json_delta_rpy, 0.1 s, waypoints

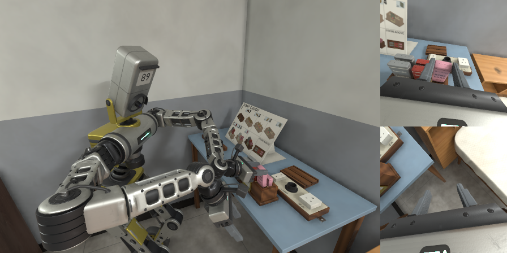R 522 -236 151, 49 8 -87, 9 -99 -4, 62. L 608 37 171, 79 55 -29, 55 -83 -8, 41. Base. Camera 510 -626 628, -26 89 -38, 96 26 -5

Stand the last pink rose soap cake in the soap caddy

{"right": {"position": {"x": -0.2, "y": -0.7, "z": 0.0}}, "left": {"position": {"x": 1.6, "y": 1.6, "z": -7.5}, "rotation": {"roll": -1.1, "pitch": 0.6, "yaw": -0.1}, "grip": 0.26}, "base": {"forward": -0.3, "left": 0.1, "turn_left": 0.0}}
